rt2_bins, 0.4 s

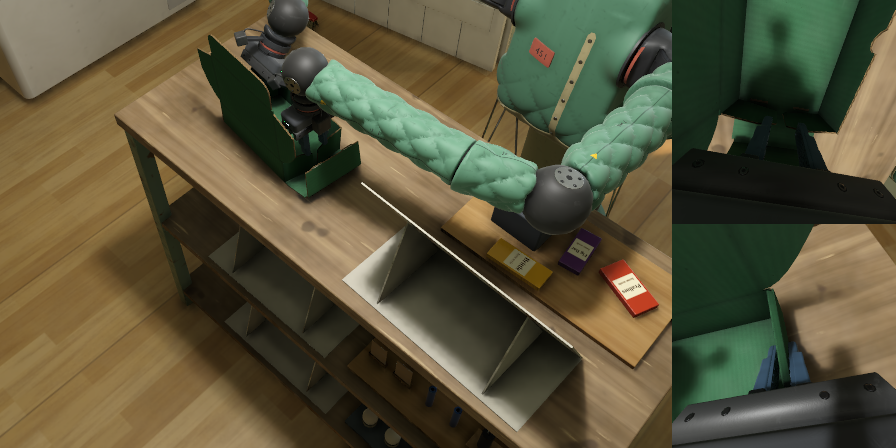R 707 -437 34, 58 -5 -81, -9 -100 -1, 14. L 718 -210 75, -7 1 -100, -99 9 7, 33. Camera 1406 545 1218, -41 -41 -81, -71 70 1

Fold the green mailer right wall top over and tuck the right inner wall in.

0 128 127 122 128 129 127 230 128 128 128 128 128 128 175
